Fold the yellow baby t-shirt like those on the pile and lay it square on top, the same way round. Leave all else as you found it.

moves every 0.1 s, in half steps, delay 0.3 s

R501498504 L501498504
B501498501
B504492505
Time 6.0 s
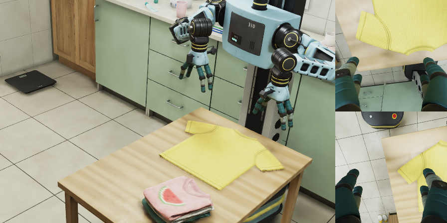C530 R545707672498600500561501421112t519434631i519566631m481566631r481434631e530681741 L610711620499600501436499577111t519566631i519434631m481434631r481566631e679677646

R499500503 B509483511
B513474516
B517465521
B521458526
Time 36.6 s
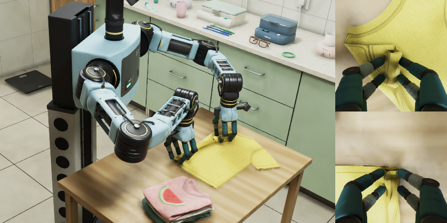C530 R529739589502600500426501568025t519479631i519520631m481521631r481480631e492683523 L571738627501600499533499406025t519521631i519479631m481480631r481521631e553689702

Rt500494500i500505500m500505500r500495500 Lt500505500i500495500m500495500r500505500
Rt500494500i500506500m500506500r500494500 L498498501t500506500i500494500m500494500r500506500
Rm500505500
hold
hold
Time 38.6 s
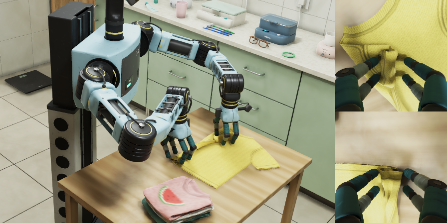C530 R528740590511599491427515567045t519470631i519530631m481530631r481470631e495683525 L572738624500600500533499406044t519530631i519470631m481470631r481530631e553688699

R505500496 L502498493
R505498496 L500498494
R506494493 L500498494
R506492493 L502498493
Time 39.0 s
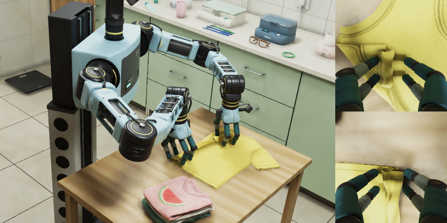C530 R529740590512599489427516567045t519470631i519530631m481530631r481470631e495683526 L573738623500600500533500406044t519530631i519470631m481470631r481530631e553688697

R508490493
R508490493 L501500496
R510490492502500499500 L501500496
R508492493503500501500 L502500493
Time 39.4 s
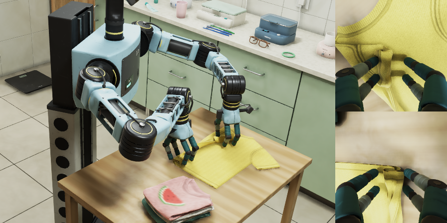C530 R530740588512599489427517567045t519470631i519530631m481530631r481470631e494683525 L573738621500600500533499406044t519530631i519470631m481470631r481530631e553688696

R510494492503500503500 L502500493
R508494493504500505500 L499500492
R510494492504500505500 L500500494
R508494493 L500498494
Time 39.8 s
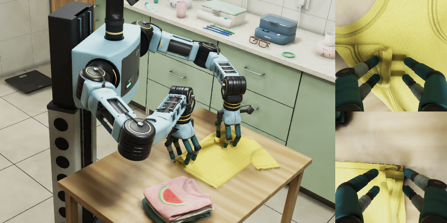C530 R532738587512599490427515567045t519470631i519530631m481530631r481470631e494682524 L574738620500600500533499406044t519530631i519470631m481470631r481530631e553688695

R506494493503500501500
hold
hold
hold
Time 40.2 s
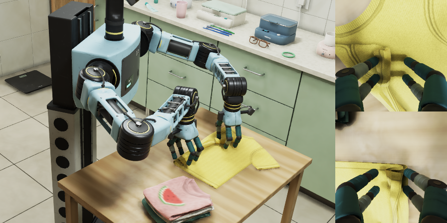C530 R534737586509599492427512567045t519470631i519530631m481530631r481470631e493682524 L574738619500600500533499406044t519530631i519470631m481470631r481530631e553688693

hold
hold
R497500503
hold
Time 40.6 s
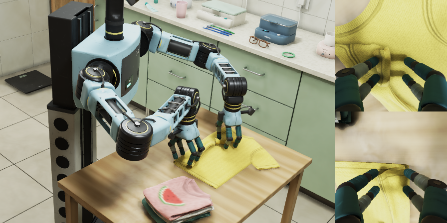C530 R534737585510599493427512567045t519470631i519530631m481530631r481470631e492681523 L574738619501600500533499406044t519530631i519470631m481470631r481530631e553688693

hold
hold
R498498501501500502500 L499500498
R500496500 L500500494
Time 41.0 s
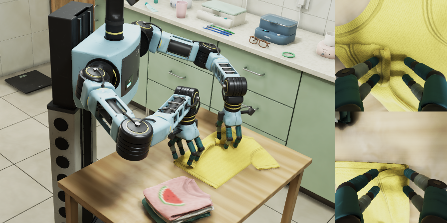C530 R534737586510599493427512567045t519470631i519530631m481530631r481470631e493681524 L574738619501600500533499406044t519530631i519470631m481470631r481530631e553688693

R499494498 L503498490
R501492497501500502500 L504498488
R501490497503500503500 L502498489
R503488497 L502498489
R503488497503500503500 L502498489498500501500
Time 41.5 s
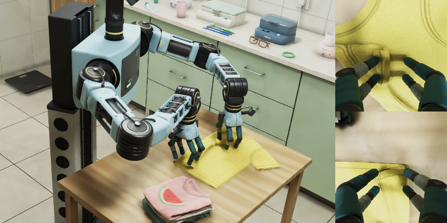C530 R534736585508599493427511567045t519470631i519530631m481530631r481470631e492681523 L575738617500600500533499406044t519530631i519470631m481470631r481530631e553688692

R503488497503500503500 L502498489
R504488494503500503500 L502498489
R502488495504500505500 L504500488
R502488493 L504500488
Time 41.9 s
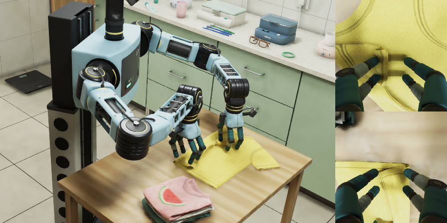C530 R535735584507600495427508567045t519470631i519530631m481530631r481470631e492681523 L575738615500600499533499406044t519530631i519470631m481470631r481530631e553687689

R502488493503500503500 L504500488
R502488495503500503500 L504500488500500500500
R502488495503500503500 L504500488
R501488497501500504500 L502500489
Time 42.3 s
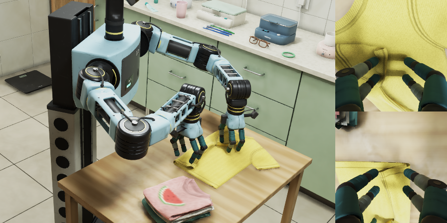C530 R535733583504600497426505568045t519470631i519530631m481530631r481470631e491680522 L576738613500600499533499406044t519530631i519470631m481470631r481530631e553687687

R501490497501500504500 L500500489
R500490500 L500500489
R501492502503500501500 L502500489
hold
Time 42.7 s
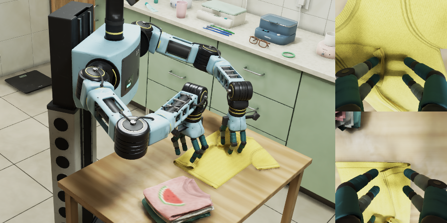C530 R536731582502600499426502568045t519470631i519530631m481530631r481470631e491679522 L577738610500600499533499406044t519530631i519470631m481470631r481530631e553687684

hold
hold
hold
hold
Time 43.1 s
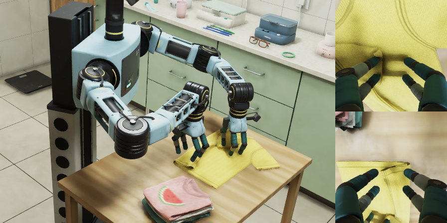C530 R536730582501600500426501568045t519470631i519530631m481530631r481470631e491679522 L577738609500600499533499406044t519530631i519470631m481470631r481530631e552687682

hold
L499498503
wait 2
L501500497
L501502491
L502502487
L502500487
L504500488
L504500488
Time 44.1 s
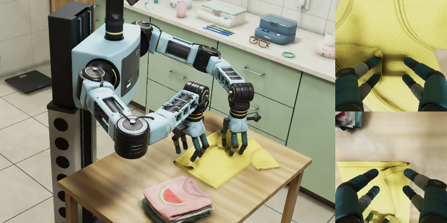C530 R536730582501600500426501568045t519470631i519530631m481530631r481470631e491679522 L578738608500600499533499406044t519530631i519470631m481470631r481530631e552687681

L504500488
L502500489
L502498489
L504498488
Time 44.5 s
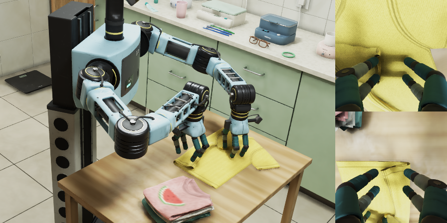C530 R536730582501600500426501568045t519470631i519530631m481530631r481470631e491679522 L579739605499600499533500406044t519530631i519470631m481470631r481530631e552686678

L504498488
L504500488
L502500489
L503498490499500498500
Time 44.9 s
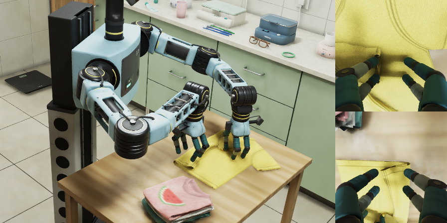C530 R536730582501600500426501568045t519470631i519530631m481530631r481470631e491679522 L579739603500600499533499406044t519530631i519470631m481470631r481530631e551686675

L501498491
L502496493
L502490495
L502482495
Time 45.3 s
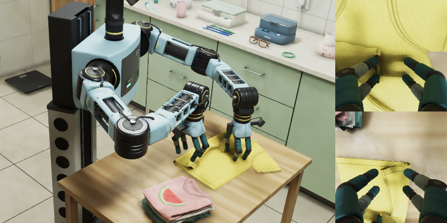C530 R536730582501600500426501568045t519470631i519530631m481530631r481470631e491679522 L580739601500600499533499406044t519530631i519470631m481470631r481530631e550685672

L502470495
L500460494
L500452494
L500450494
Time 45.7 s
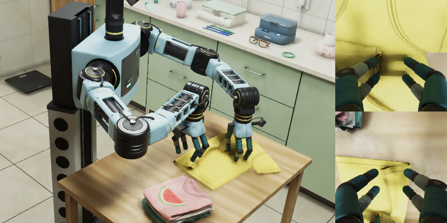C530 R536730582501600500426501568045t519470631i519530631m481530631r481470631e491679522 L581737600500600499533499406044t519530631i519470631m481470631r481530631e550684670

L501462497
hold
hold
L499498503
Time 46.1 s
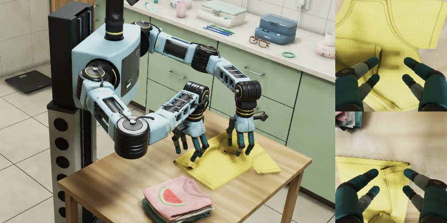C530 R536730582501600500426501568045t519470631i519530631m481530631r481470631e491679522 L581729598500600499533499406044t519530631i519470631m481470631r481530631e550680669

hold
B501499500
B508497497
B520494492
B533490486
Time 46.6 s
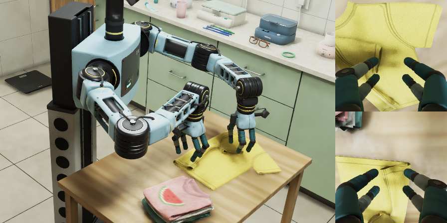C530 R536730582501600500426501568045t519470631i519530631m481530631r481470631e491679522 L581728598500600499533499406044t519530631i519470631m481470631r481530631e550679668

B540487483
B539486483
B531489486
B518494491
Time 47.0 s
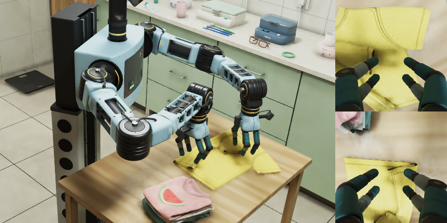C530 R542730575502600500428501570045t519470631i519530631m481530631r481470631e497679515 L588728590500600499530499405044t519530631i519470631m481470631r481530631e560679659

hold
hold
hold
hold
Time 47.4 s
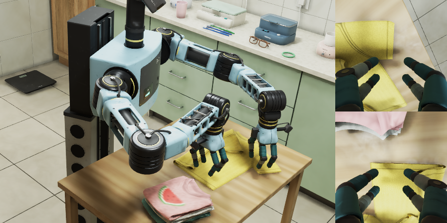C530 R550730565501600500431501572045t519470631i519530631m481530631r481470631e501679508 L596728578500600499527499404044t519530631i519470631m481470631r481530631e569679651

hold
hold
hold
hold
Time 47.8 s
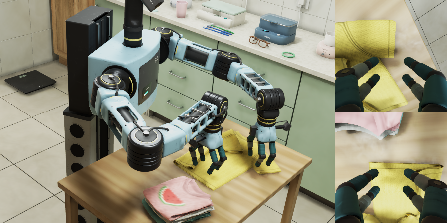C530 R550730565501600500431501572045t519470631i519530631m481530631r481470631e501679508 L596728578500600499527499404044t519530631i519470631m481470631r481530631e568679651

R501498502500506500500
R502500499500512500500i500499500r500501500 L501502504
R504500499500518500500 L502502506
R504500499500522500500t500501500i500498500m500498500r500502500 L503504508t500499500i500501500
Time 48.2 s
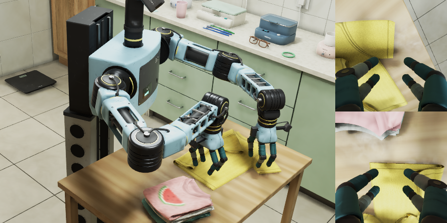C530 R550730566501600500431501572045t519470631i519530631m481530631r481470631e501679508 L596728578500600499527499404044t519530631i519470631m481470631r481530631e568679651

R505498496500526500500i500499500m500499500r500501500 L503502508
R505498496500530500500i500498500m500498500r500502500 L503502508i500502500m500502500r500498500
R507498495500532500500i500499500m500499500r500501500 L505502509i500501500m500501500r500499500
R508498497500536500500t500501500i500498500m500498500r500502500 L505502509t500498500i500502500m500502500r500498500
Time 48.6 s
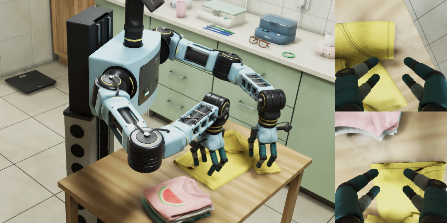C530 R550730565501600500439501579043t519470631i519529631m481530631r481471631e501679508 L596728579500600499527499404044t519530631i519470631m481470631r481530631e569680651

R510500498497538499500i500499500m500499500r500501500 L506504511500502500500t500499500i500501500m500501500r500499500
R512500498497542499500i500499500m500499500r500501500 L506504511t500498499i500502499m500502499r500498499
R511500496497544499500t500501500 L508506510t500499500i500501500m500501500r500499500
R511500494500546500500i500499500m500499500r500501500 L508506510m500501500r500499500
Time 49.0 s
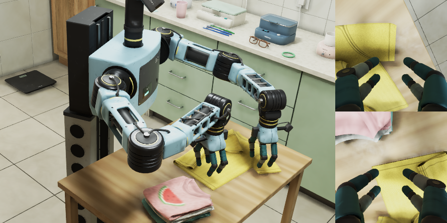C530 R552730564501600500455500589041t519471631i519528631m481528631r481472631e501680508 L597729580500600499527499404041t519529631i519471631m481471631r481529632e569680652

R510500492500548500500t500504499i500493499m500493499r500507499 L508506510
R512500491500548500500t500501500i500499500m500499500r500501500 L509506512t500499500i500501500m500502500r500498500
R512500491500550500500t500504500i500494499m500494499r500506499 L509506512m500501500r500499500
R512500493500550500500t500500501i500502500m500501500r500498500 L509506512t500498500i500502500m500502500r500498500
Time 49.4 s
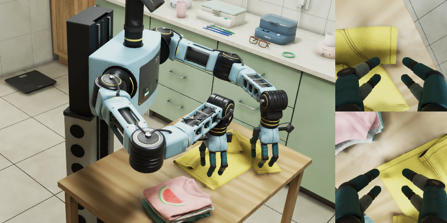C530 R554730563501600499483501599038t519473631i519526631m481527631r481474631e502680509 L599730581500600499526499404039t519528631i519472631m481472631r481528631e569680653

R512500493499550498500e505494502 L508506510t500499500i500501500m500501500r500499500
R514500493499548498500t500499500i500502500r500498500 L508506510500502500500t500499500i500502500m500502500r500498500
R514502491499546498500 L508506510i500501500m500501500r500500499
R512504491500544500500t500501499 L507506512t500499500r500499500
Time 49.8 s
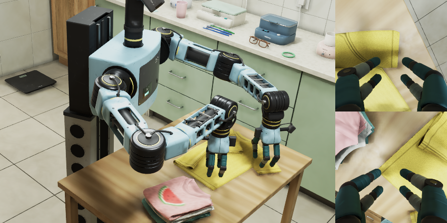C530 R556731562501600499509501600033t519475631i519524631m481524631r481476631e502680509 L601731583500600499526499404036t519526631i519473631m481474631r481526631e570681654

R511508490500542500500t500501500 L507506512
R512510491500540500500m500499500 L506506511t500499500i500502500m500502500r500499500
R512512491500538500500t500504499i500494499m500494499r500505499 L508504510i500501500m500501500
R512512491499536498500t500501500i500500501m500500501r500500501 L507504508t500499500i500502500m500502500r500498500
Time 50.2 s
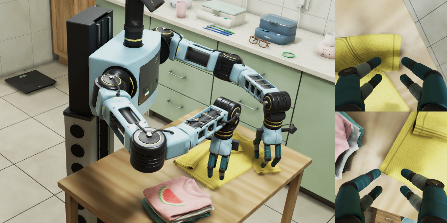C530 R559731560501600498536501593035t519475631i519525631m481525631r481475631e502680509 L602733584500600499525499403035t519526631i519474631m481475631r481525631e570681655

R510512492499534498500i500500501m500500501r500500501 L505504509i500500501m500499500r500499500
R508510493499532498500 L505504509i500499500
R506510493500528500500m500501500 L503504509499502498500i500499500m500499500r500501500
R506510493500524500500 L505502509i500500499m500501500r500501500
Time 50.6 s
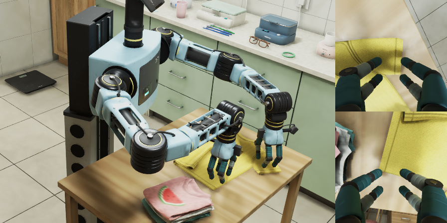C530 R561733559500600498556501583031t519477631i519523631m481523631r481476631e503681510 L604734585500600499525499403032t519525631i519476631m481476631r481524631e570682655

R504510494500520500500 L503502508i500501500m500501500
R505510496500516500500 L502500506
R503506497500512500500
Rm500499500 Lr500499500
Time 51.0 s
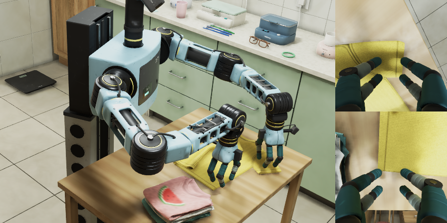C530 R563735557500600498569501573032t519476631i519525631m481524631r481475631e503682510 L605735586501600499525499403032t519524631i519475631m481476631r481524631e570682656

hold
R499498503
hold
hold
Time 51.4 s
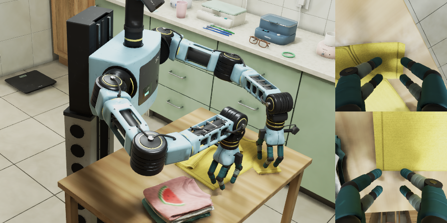C530 R563737556500600499573501568032t519476631i519525631m481524631r481475631e503683510 L605735587501600499525499403032t519524631i519476631m481476631r481524631e570682656

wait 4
R497502503 L497502503
R497504503 L498506505
R498508505 L498510505
R498508505 L498512507
R498510505 L498514507
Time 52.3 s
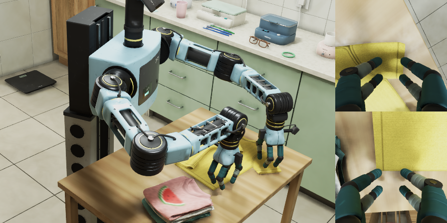C530 R563737557500600499573501568032t519476631i519525631m481524631r481475631e503683510 L605735587501600499525499403032t519524631i519476631m481476631r481524631e570682657

R496512506 L499516509
R498512505 L500514506
R497510503 L499512504
hold
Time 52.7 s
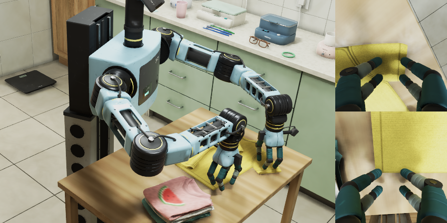C530 R563739557500600499573501568032t519476631i519525631m481524631r481475631e503684510 L605738587501600499525499403032t519524631i519476631m481476631r481524631e571684657

L499502503
hold
hold
R499500503 L499500503
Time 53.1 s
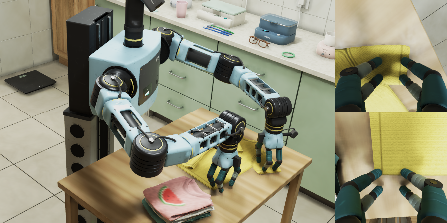C530 R563740557500600499573501568032t519476631i519525631m481524631r481475631e503684510 L605739588501600499525499403032t519524631i519476631m481476631r481524631e570684658

R499502503 L499502503
R499504503 L499504503
R498506501 L499506503
R498506501 L497506503
R498506501 L497506503
R499506503 L499506503
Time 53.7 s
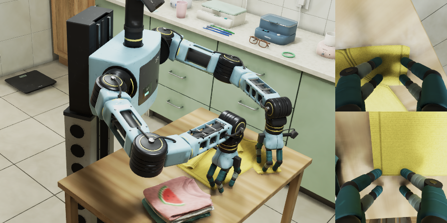C530 R563741558500600499573501568032t519476631i519525631m481524631r481475631e503685510 L605740588501600499525499403032t519524631i519476631m481476631r481524631e570685658

R501506502 L499506503501500502500
R499506503 Lr500501500
Li500499500
Rt500503500i500495499m500495499r500506499 Lt500497499i500505499m500504499r500496499
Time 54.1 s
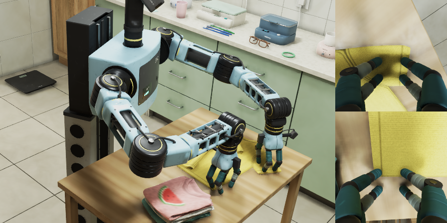C530 R563742557500600499573501568032t519476631i519524631m481524631r481475631e503685510 L605740588501600499525499403032t519524631i519476631m481476631r481524631e570685657

R501504502t500508498i500487496m500487496r500513496 L497504503t500492498i500512497m500512497r500488497
R501504504497498499500t500513496i500480493m500481493r500520493 L498504505t500487496i500519494m500519494r500481494
Rm500484494 Lt500488497i500518494m500518494r500482494
R501502504t500508498i500489497m500490497r500510497 L498502505t500490497i500514495m500514495r500486495
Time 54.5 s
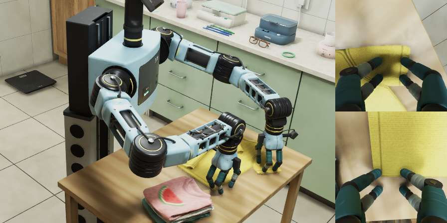C530 R563742558500600499573501568030t519477631i519523631m481522631r481478631e503685510 L605740588500600499525499403029t519523631i519478631m481478631r481522631e570685657

Rt500502501i500498501m500498501r500502501 L498502505t500497500i500504499m500504499r500496499
R499502504t500499502i500502503m500502503r500498503 Lt500500501i500499502m500501501r500498501
Ri500503502m500503502r500497502 Lt500501502i500497503m500499502r500501502
R499504503i500503502m500503502r500497502 L499504503t500502502i500496503m500498502r500502502
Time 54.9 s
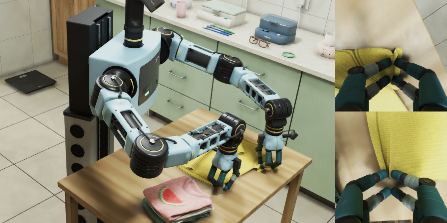C530 R563743558500600498573501568002t519488628i519507626m481506626r481493626e503685511 L605741588500600499525499403001t519511627i519494626m481492627r481509627e570685658

Rt500498502i500503502m500503502r500497502 Lm500498502
Ri500504502m500503502r500497502 L499506503m500498501r500502501
Li500497501m500497501r500502501
R501506502 Lr500503501
L498506505t500502502i500496502
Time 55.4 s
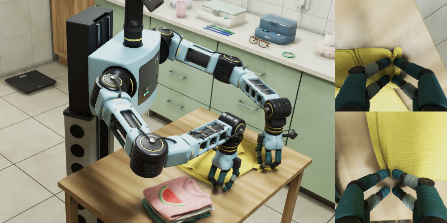C530 R563742558500600498573501569006t518488629i519510629m481511630r481488630e503685511 L605741588500600499525499403004t519511629i519491629m481490629r481510629e570685658

R501506504m500501500r500499500 Lt500503502m500497502r500503502
R501504504t500496502i500505502m500503501r500497501 L498504505t500504502i500495502m500495502r500504502
Rt500495502i500507502m500506501r500495501 Lt500505501i500493501m500494501r500506501
Rt500494502i500507502r500495501 Lt500506501i500493501m500494501r500506501
Rt500494501i500507501m500504500r500496500 Lt500506501i500493501m500494501r500506501
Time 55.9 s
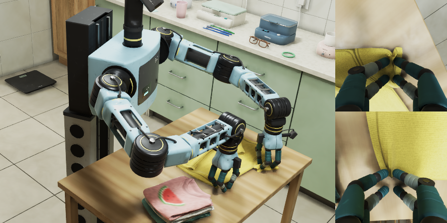C530 R563742558500600498573501569008t518487630i519511630m481513631r481487631e503685511 L605740589500600499525499403008t519513630i519489630m481488630r481512630e571685658

Rt500494501i500507501 Lt500505501i500494501m500494501r500505501
R500504500t500494502i500507502 Lt500505501i500494501m500495501r500505501
Rt500494502
Ri500506502 L499504503i500496501m500496501r500504501
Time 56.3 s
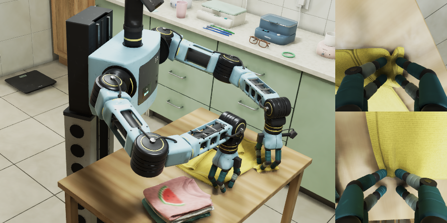C530 R564742558500600498573501569016t518484630i519516630m481518631r481482631e504685511 L605740589500600499525499403017t519517630i519483630m481483630r481517630e571685658

R501506502 Lt500502501i500498501m500499501r500501501
Rt500502500i500497500m500496499r500505499 L499506504t500494498i500509497m500509497r500491497
R501504502t500508498i500488496m500488496r500512496 Lt500486495i500521492m500521492r500479492
Rt500513495i500481492m500481492r500519492 L499504504t500480491i500530485m500530485r500470485
R501504502t500512495i500482492m500483492r500517492 Lt500486494i500522489m500521489r500479489
Rt500505498i500492497m500493497r500507497 L497500503t500493498i500511495m500513494r500487494
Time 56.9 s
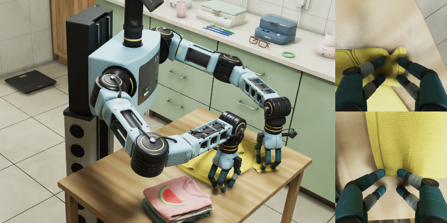C530 R564742558500600498573501569018t518483631i519517631m481516630r481484631e504685511 L605740589500600499525499403014t519516630i519485630m481485630r481515630e571685659

R499502503t500502500i500497500m500499500r500502500 L497502503t500496499i500506498m500508497r500492497
Rt500500501i500500501m500501501r500499501 L499504503t500498500i500503500m500504499r500496499
Rt500499501i500502501m500503502r500498502 Lt500500501i500500501m500501500r500498500
R499504503t500499501i500502501m500503502r500497501 Lt500501501i500499501m500500501r500500501
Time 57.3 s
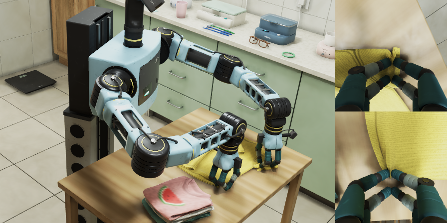C530 R564742558500600498573501569001t518490628i519507627m481506627r481494627e504685511 L605741589500600499525499403000t519509628i519493627m481492628r481508628e571685659

Ri500503502m500503502r500497502 L499506503t500502501i500498501m500499501r500501501
Rt500498502i500503502m500503502 Lt500502501i500497501m500498501r500502501
Rr500497501 L499506503t500503502i500497502
Li500496502m500497502r500503502
R501506502r500499500
L499506503m500497501
Rt501497501i500503501m500502500r500499501 L499506504t500503501i500496501m500497501r500503501
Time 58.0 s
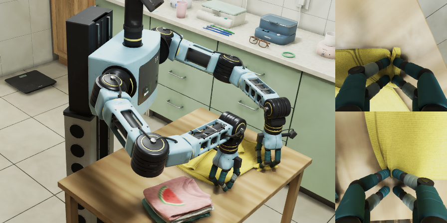C530 R564742559500600498573501569003t518490630i519510629m481511630r481488630e504685511 L605741589500600499525499403003t519510629i519491629m481490629r481510629e571685659

R501504504t501496501i500504501r500498501 Lt500504501m500496501r500504501
Ri500504502m500503501r500498501 L498506505i500496501
R501504504t500500501i500500501m500497499r500502499 L498504505t500500501i500501500m500501500r500498500
Rt500505499i500493498m500490497r500509497 Lt500494498i500510496m500510496r500490496
Rt500509497i500487494m500483493r500516493 Lt500488495i500518491m500518491r500481491
